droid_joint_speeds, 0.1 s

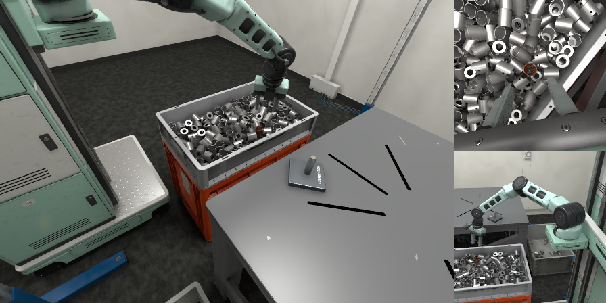R joints 66 83 49 72 -51 49 -60, 708 -470 628, 13 20 -97, 72 -70 -5, 53. Torso joints 594. Camera 175 -966 1078, 42 58 -69, 82 -57 2

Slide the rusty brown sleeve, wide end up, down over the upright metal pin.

[-0.02, 0.03, -0.01, -0.01, -0.02, -0.02, 0.02, 0.52, -0.081]
